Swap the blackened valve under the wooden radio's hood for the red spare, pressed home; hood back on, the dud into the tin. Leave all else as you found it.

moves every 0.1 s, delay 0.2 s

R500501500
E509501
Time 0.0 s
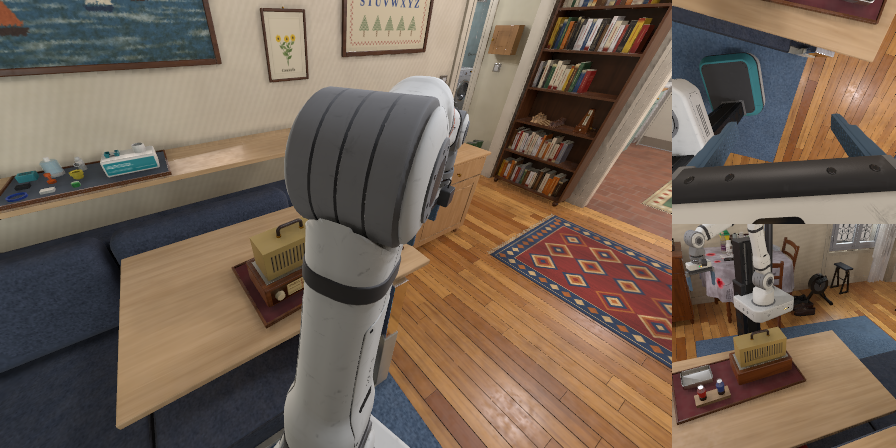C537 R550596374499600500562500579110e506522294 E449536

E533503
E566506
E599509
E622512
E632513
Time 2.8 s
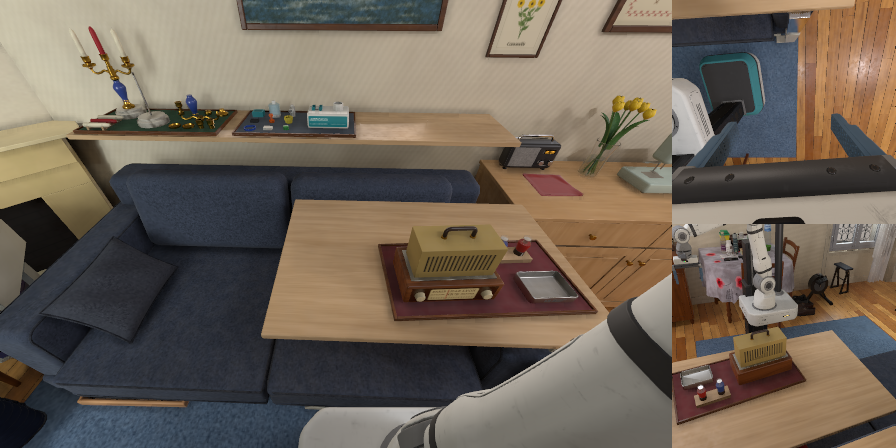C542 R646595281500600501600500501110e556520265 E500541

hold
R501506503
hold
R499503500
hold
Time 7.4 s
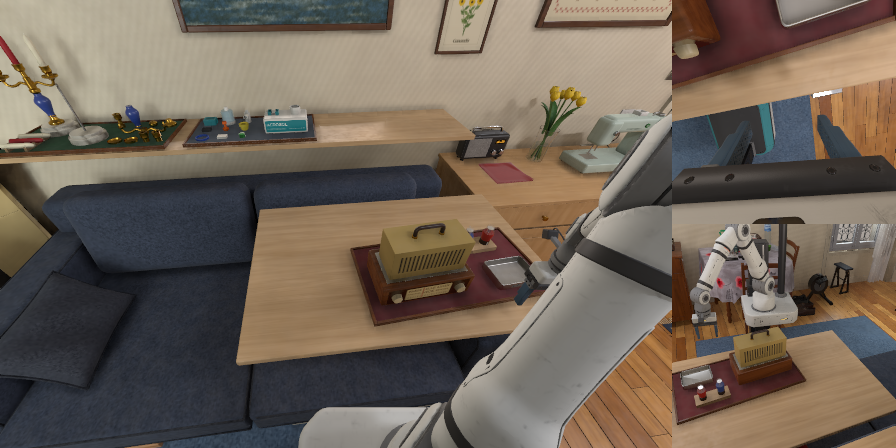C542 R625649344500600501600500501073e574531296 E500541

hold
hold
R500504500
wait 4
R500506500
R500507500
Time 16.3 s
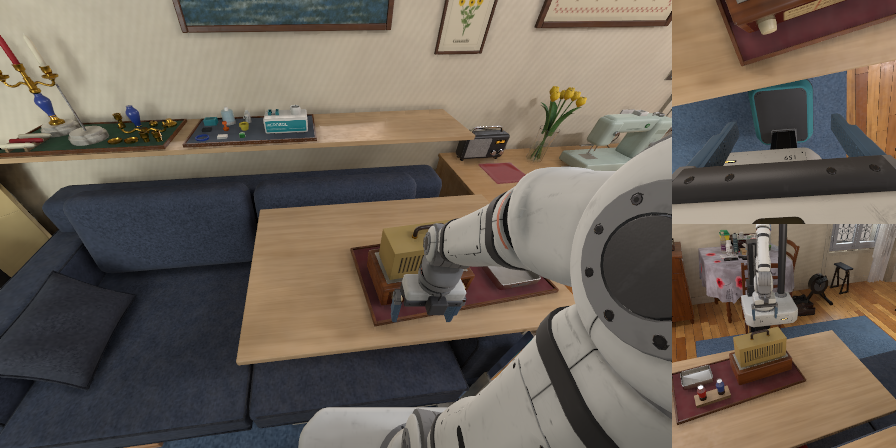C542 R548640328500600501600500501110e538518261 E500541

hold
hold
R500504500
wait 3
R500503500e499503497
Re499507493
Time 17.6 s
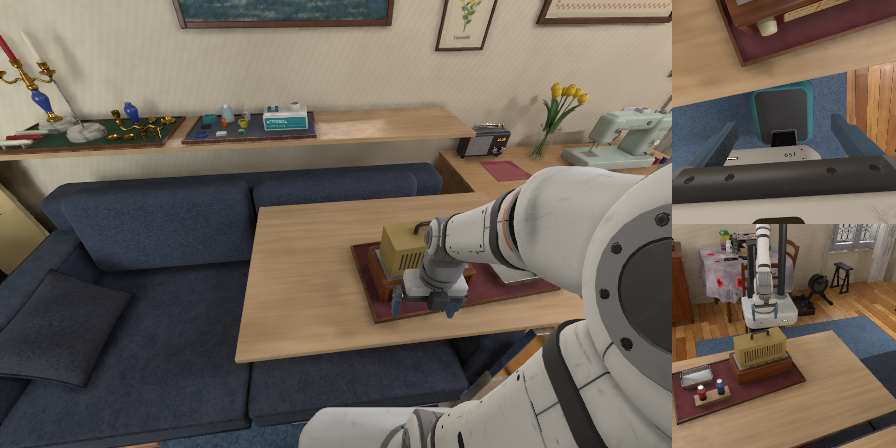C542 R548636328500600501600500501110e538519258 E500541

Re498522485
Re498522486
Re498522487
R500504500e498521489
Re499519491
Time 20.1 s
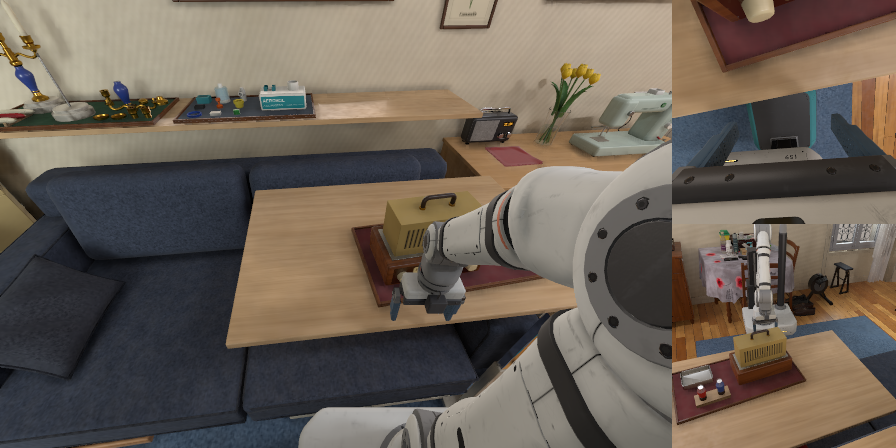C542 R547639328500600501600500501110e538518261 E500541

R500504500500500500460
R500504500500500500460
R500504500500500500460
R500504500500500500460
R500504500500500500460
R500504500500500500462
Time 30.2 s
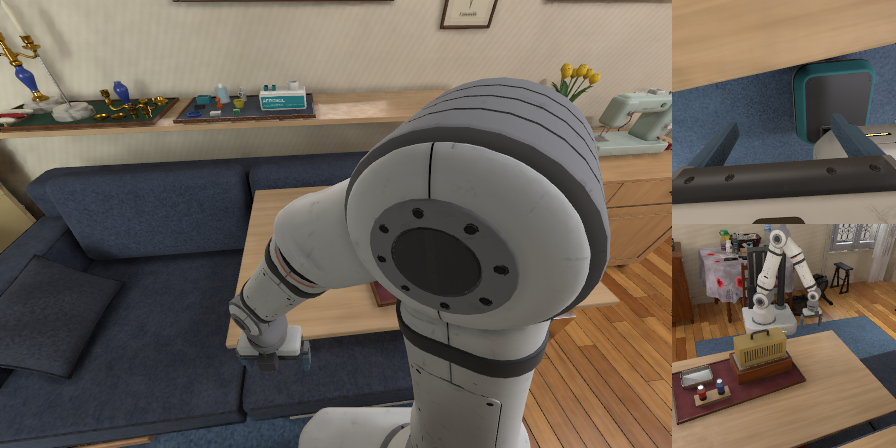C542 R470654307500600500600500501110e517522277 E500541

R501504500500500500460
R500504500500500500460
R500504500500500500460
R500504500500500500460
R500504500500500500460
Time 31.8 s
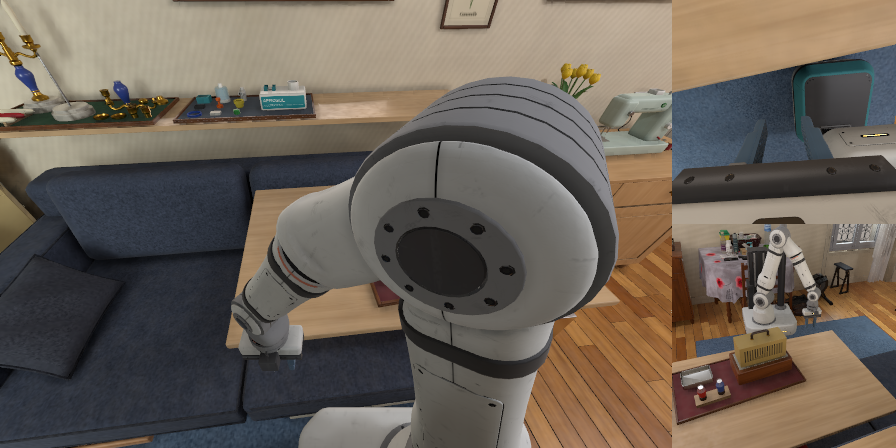C542 R471652307500600500600500501043e518522276 E500541

R538466508500500500500
R544471510
R549479512
R552486514
R554493515
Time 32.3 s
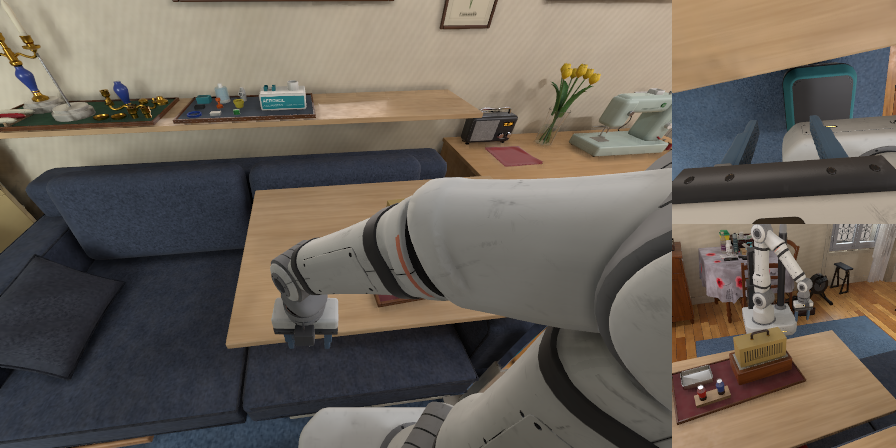C542 R492633313499600501600501501060e542519258 E500541

R555497515
R555502515
R555505515
R555505515
R555504515
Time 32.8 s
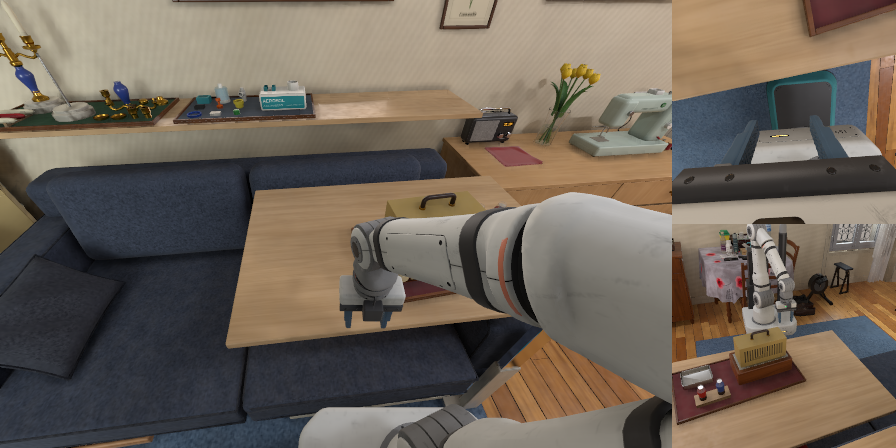C542 R518630320498600500600502501060e544520248 E500541

R550504515
R543504513
R531504509
R519504506
R509504503
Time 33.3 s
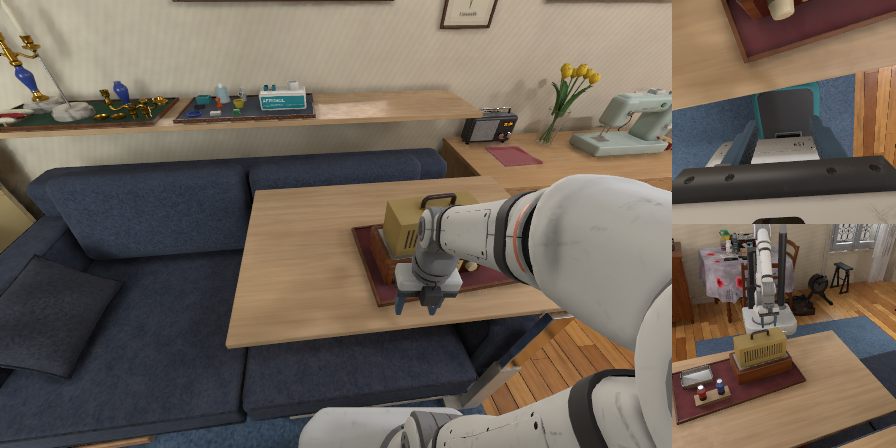C542 R544630327498600501600502501060e537519250 E500541

hold
R501504500
hold
R500504500500500500496
R500504500
hold
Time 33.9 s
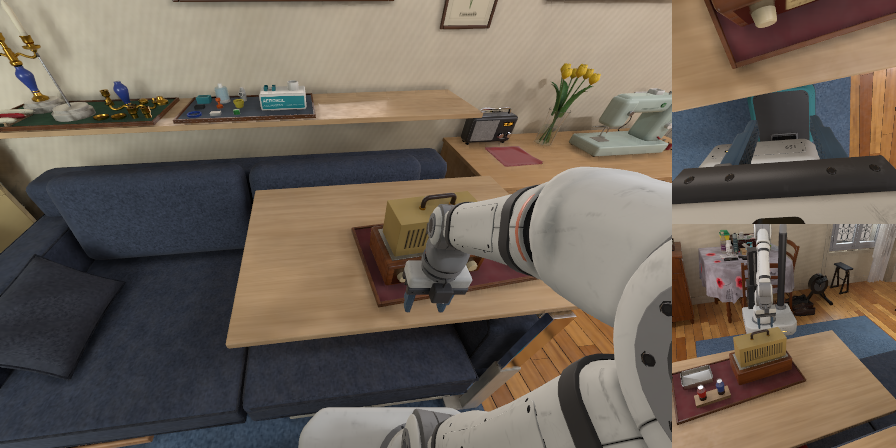C542 R547630328499600501600501501060e537519253 E500541

hold
hold
hold
R500496500
R499485500
R499470500
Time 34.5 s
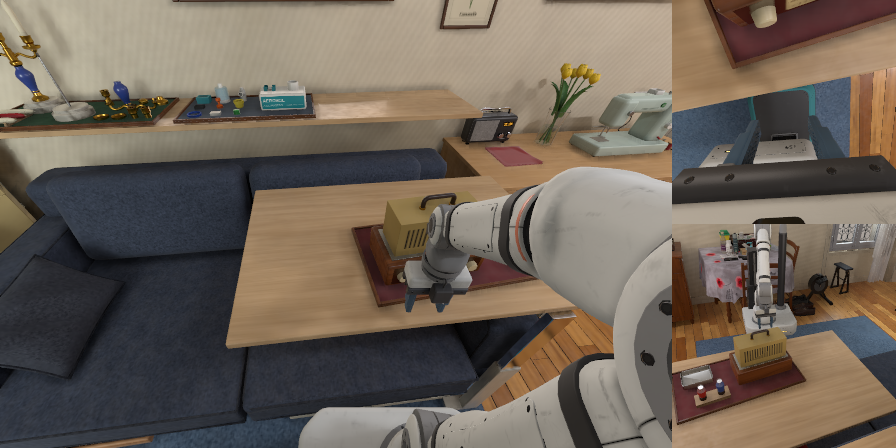C542 R547630328499600501600501501056e537519253 E500541

R496460499500500500494
R483462495
R467471491
R455485488
R448497487
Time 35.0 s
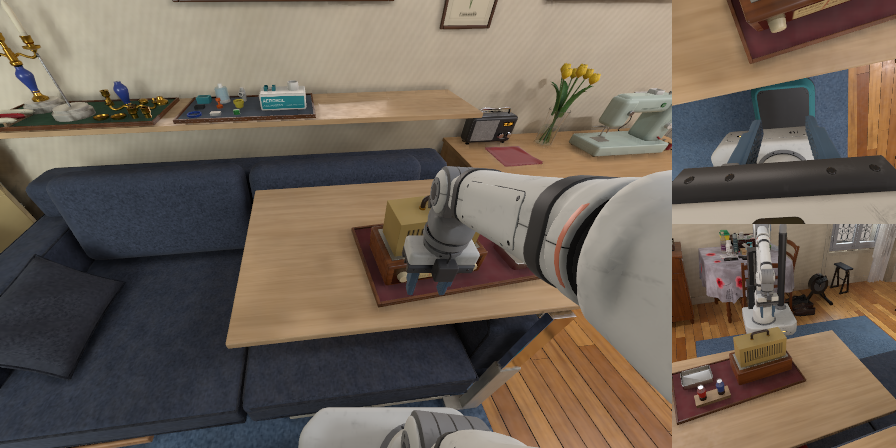C542 R540609326500600501600500501050e538522238 E500541

R446503486
R445504486
R445505485
R445505485
R445507485
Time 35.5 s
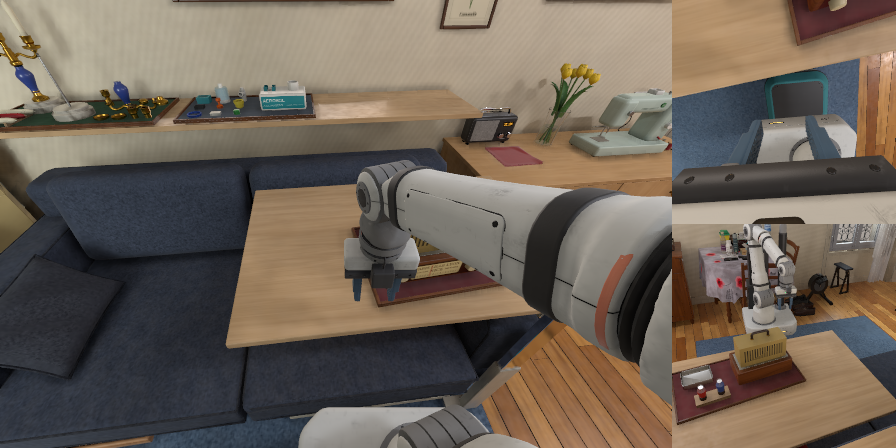C542 R515607319500600501600500501050e548522236 E500541

R445509485
R445512486
R446514487
R452516488
R460515490
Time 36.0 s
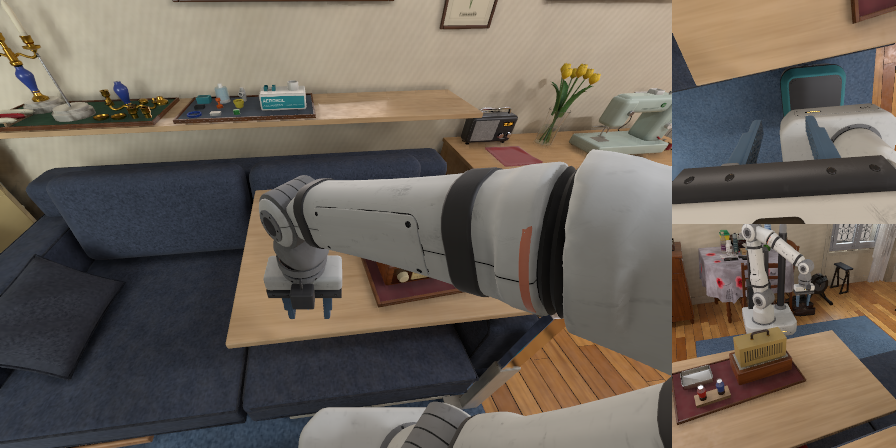C542 R486610311500600501600500501050e551520250 E500541

R471512493
R482510496
R492507498
R497505499
hold
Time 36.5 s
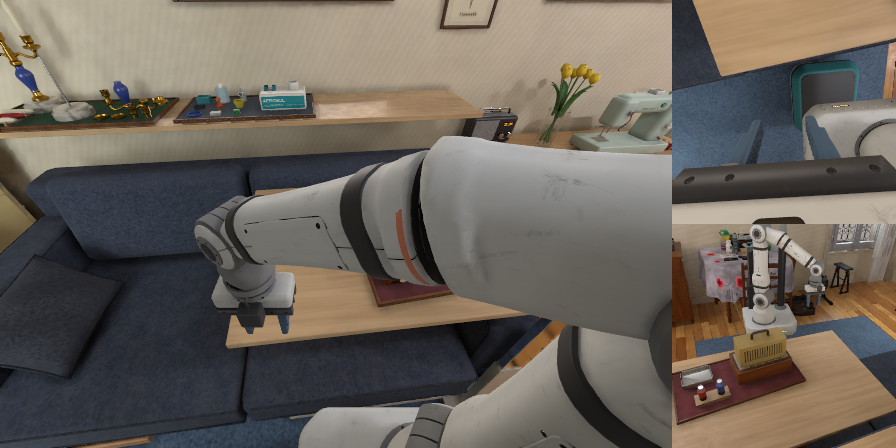C542 R470614308500600501600500501050e541518260 E500541

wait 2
R500500500e500497500
R500494500e499490500
R500486500e499482500
R500481500e500478500
R500476500e501478499
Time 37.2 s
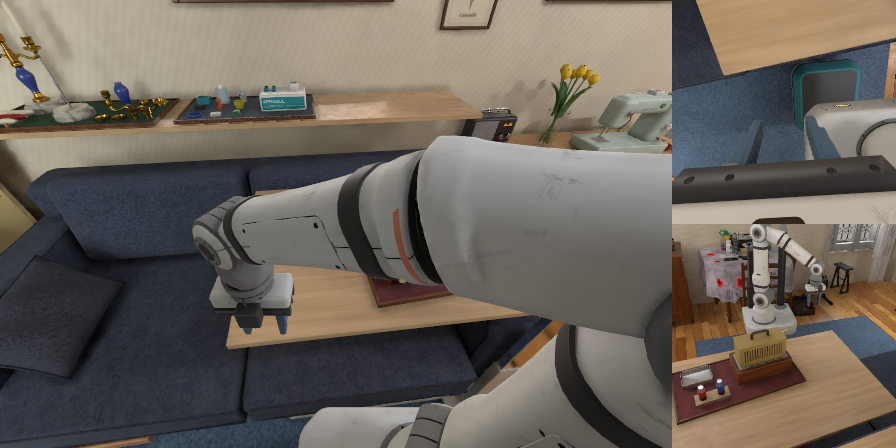C542 R470614307499600501600500501050e541518260 E500541

R500477500e501479499
R501481500e500479500
R501485500e499479501
R500484500e499479501
R500484500e499479501
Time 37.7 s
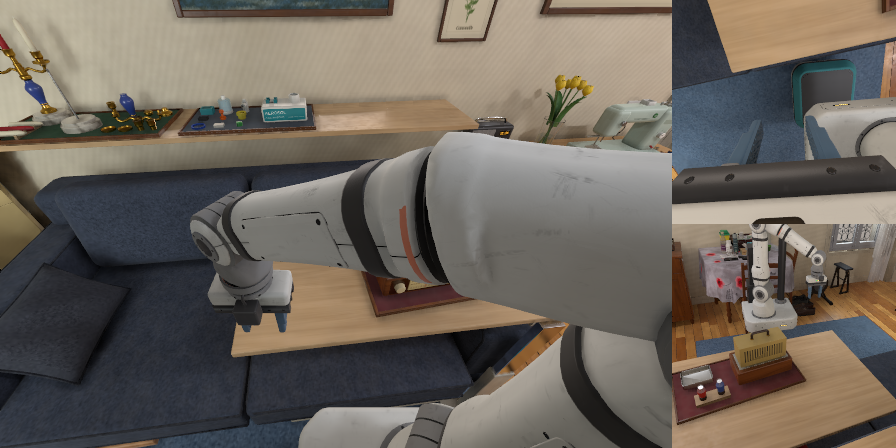C542 R470612307499600501600501501050e542517260 E500541

R500483500e499479500
R500483500e499479501
R500484500e499479501
R500488500e498479502
R500494500e498485502
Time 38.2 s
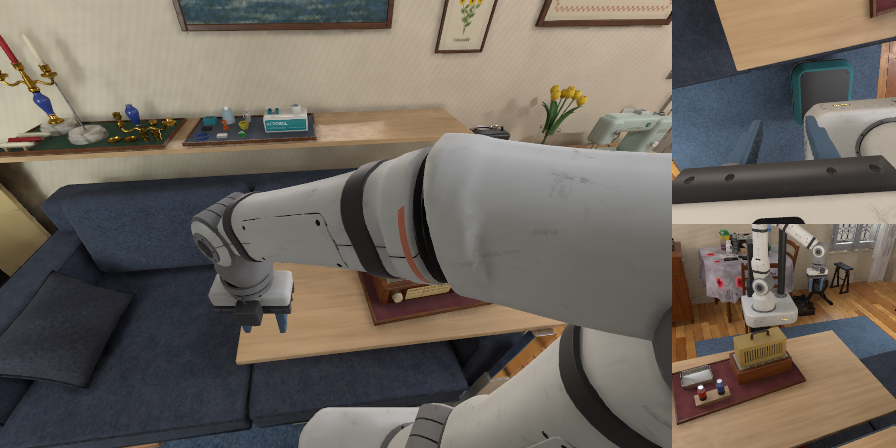C542 R470612308499600501600501501050e542519260 E500541

hold
hold
hold
hold
hold
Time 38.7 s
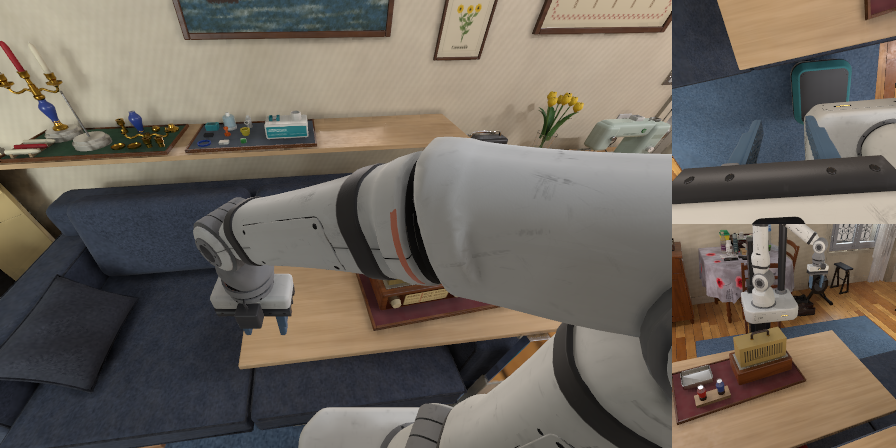C542 R470614307500600501600500501050e541519261 E500541

R506504505500502500500
R514504511500506500500
R526503520500511500500
R536503528500515500500
R541504532500517499500
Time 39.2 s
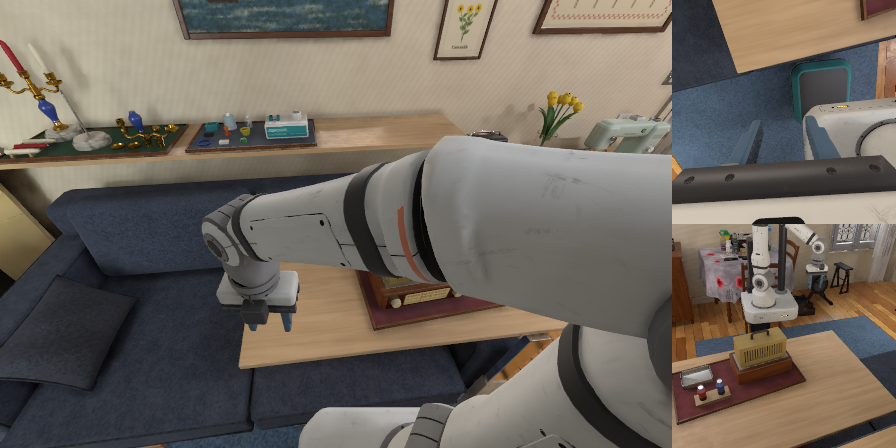C542 R474614311499600501600501495050e543519259 E500541

R541504533500518499500
R542504533500518499500
R543504534501518499500
R543504535501518499500
R543504535501518499500
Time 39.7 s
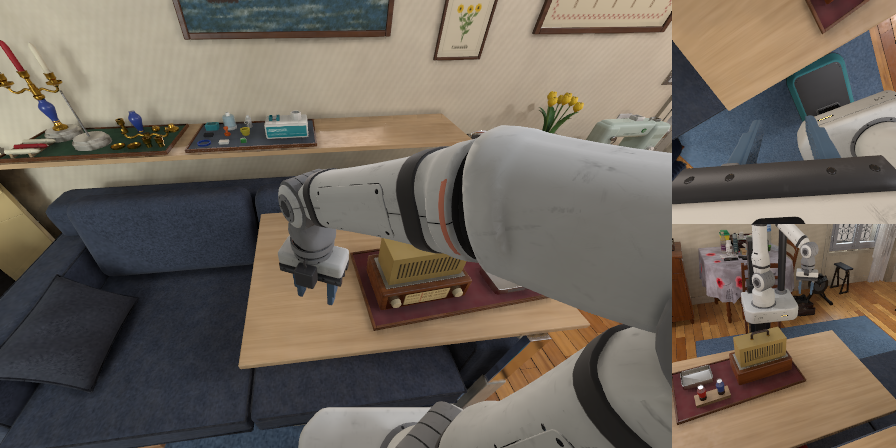C542 R493614326500600500594500467050e542519257 E500541

R543504535500518499500
R543504535500518499500
R543504535501518499500
R543505535501518499500
R544505535501518499500
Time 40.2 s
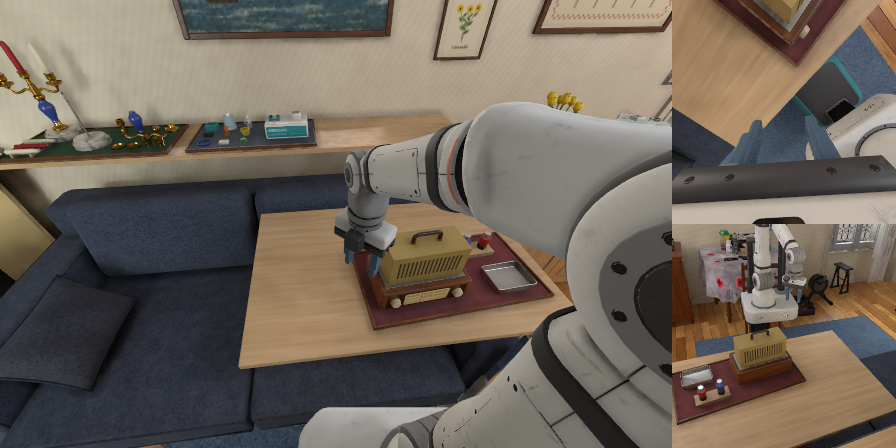C542 R516614345500600500578500438050e538518263 E500541

R543504535500518499500
R543504535500518499500
R543504535500518499500
R543504534501518499500
R541504533501518500500
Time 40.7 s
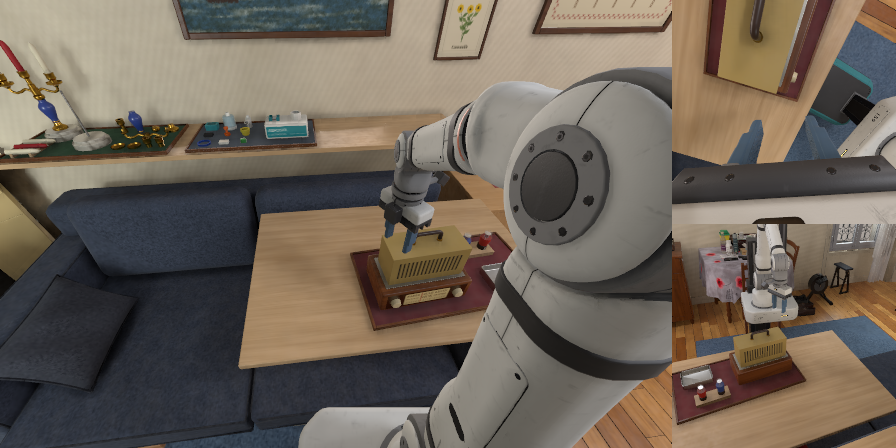C542 R539614364500600500553500415050e539520278 E500541

R537504530501516500500
R531505526500513499500
R521505518500509499500
R513505511500506499500
R506504505
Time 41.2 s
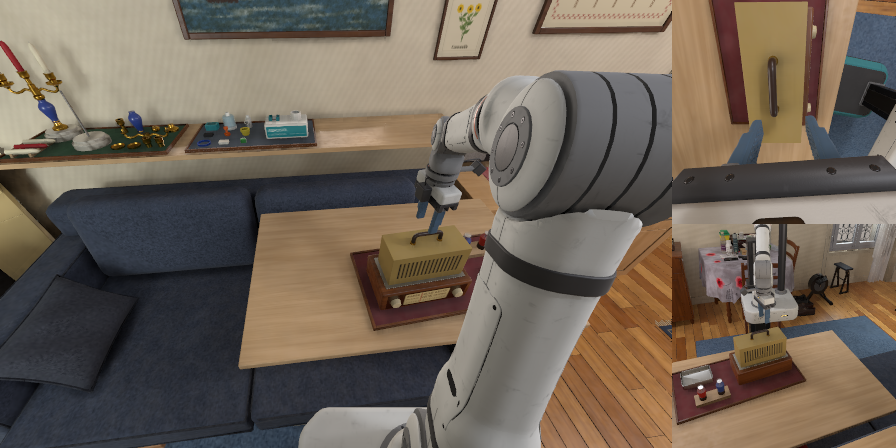C542 R560614380500600500526500403050e544524294 E500541

hold
hold
hold
R501509501
R502516502500500500486
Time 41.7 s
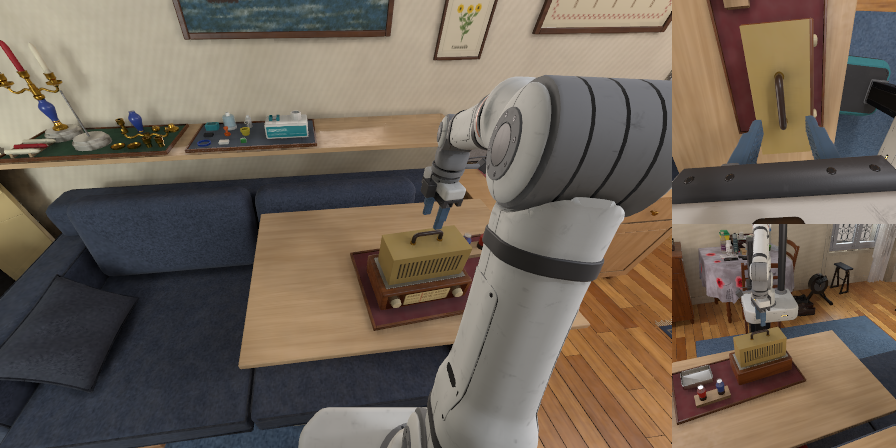C542 R563615383501600500520500402050e545525297 E500541

R503526503
R503533502500501500500
R502534501
R501531501
R500523500501500500500
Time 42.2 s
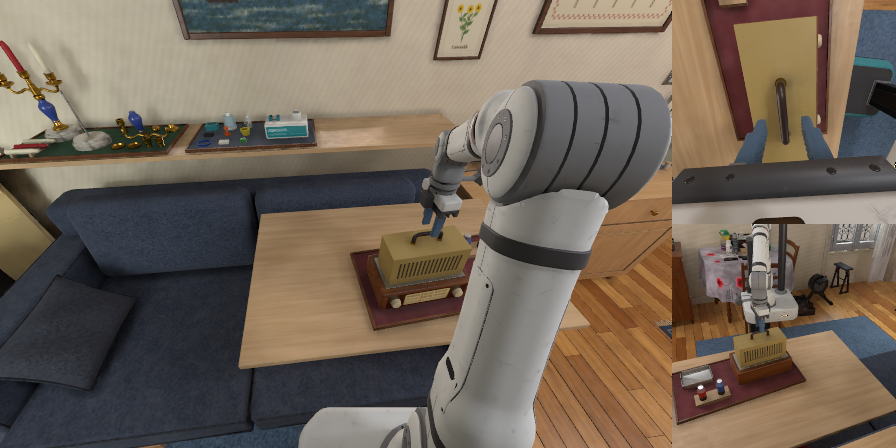C542 R564625384501600500520499402036e547527301 E500541

R500515500
R500508499
R500505500
hold
R500504500500500500464
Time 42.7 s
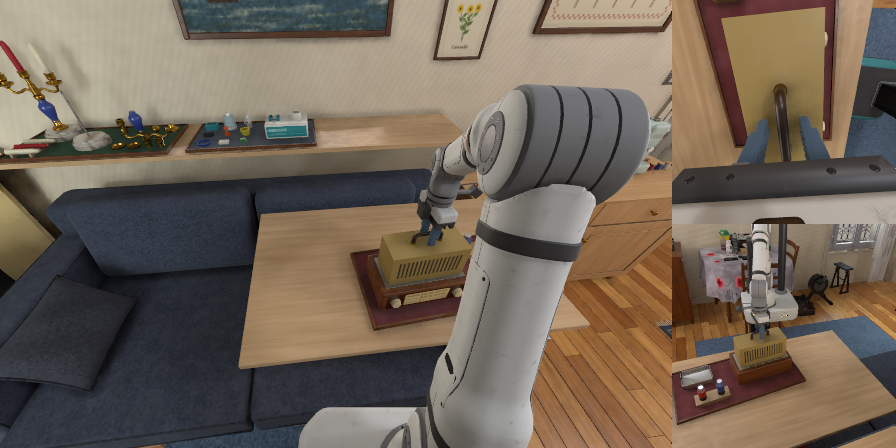C542 R564632384501600500520500402036e547528305 E500541

hold
hold
hold
hold
hold
hold
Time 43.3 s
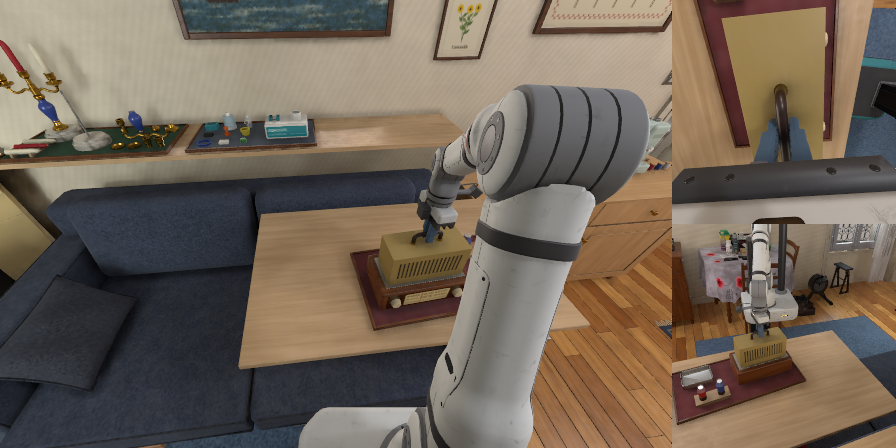C542 R564632384501600500520500402012e547528305 E500541

hold
R500497500
R500490500
R500476500
R500465499
R500458500
R500459500
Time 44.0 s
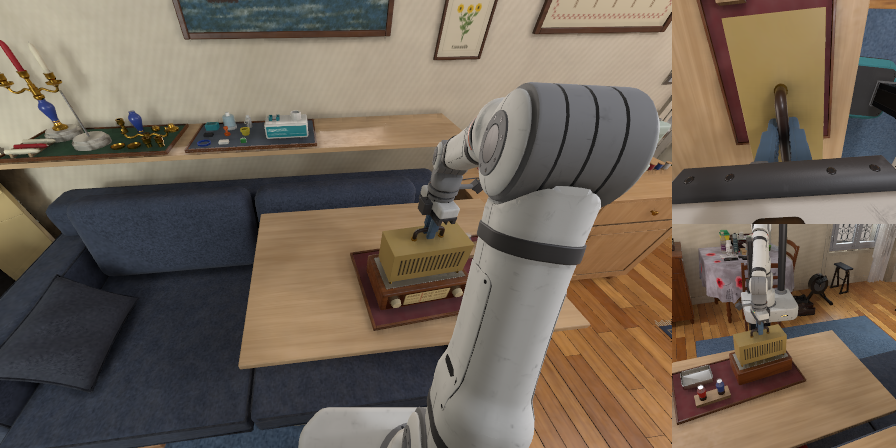C542 R564627384501600500520500402011e547527302 E500541

R500465500
R500472500
R500482500
R500491500
R500498500
